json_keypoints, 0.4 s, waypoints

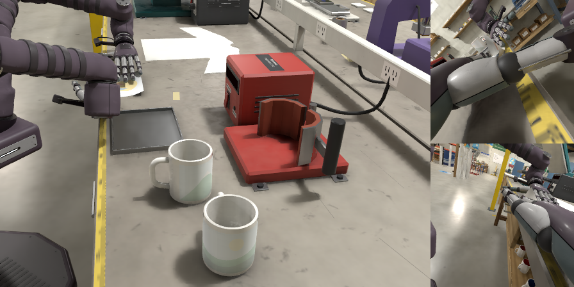R 284 289 839, -53 7 -85, -52 76 39, 32, tips 61 118 82, 27 160 110, 4 170 117, -18 161 111, -41 136 96. L 201 536 831, 32 -26 -91, -62 67 -41, 114, tips 135 12 32, 27 -160 110, 5 -171 116, -18 -160 113, -41 -136 96. Camera 1119 -381 1366, -45 74 -50, 84 54 3
{"right": {"points": [347.7, 279.7, 940.3, 297.8, 268.9, 828.7, 271.0, 308.4, 848.8], "thumb": [61.5, 118.2, 82.5], "index": [26.7, 159.5, 110.0], "middle": [4.4, 170.5, 116.7], "ring": [-18.1, 160.9, 111.0], "little": [-41.4, 135.7, 96.4]}, "left": {"points": [163.1, 566.8, 940.3, 159.6, 580.9, 803.6, 242.9, 490.8, 858.1], "thumb": [135.0, 12.0, 32.0], "index": [26.7, -159.7, 110.0], "middle": [4.6, -171.1, 116.2], "ring": [-17.9, -160.1, 113.0], "little": [-41.5, -136.0, 96.0]}}

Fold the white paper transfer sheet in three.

{"right": {"points": [347.3, 280.5, 936.5, 297.2, 267.5, 825.2, 270.4, 307.4, 844.6], "thumb": [61.3, 118.1, 82.9], "index": [26.7, 159.7, 109.8], "middle": [4.4, 170.6, 116.5], "ring": [-18.2, 161.2, 111.2], "little": [-42.4, 131.2, 101.1]}, "left": {"points": [167.7, 569.2, 938.3, 164.3, 583.1, 801.6, 247.5, 493.1, 856.1], "thumb": [134.8, 12.8, 31.7], "index": [26.8, -159.9, 109.9], "middle": [4.6, -171.0, 116.4], "ring": [-18.1, -161.3, 111.2], "little": [-41.5, -136.8, 95.2]}}
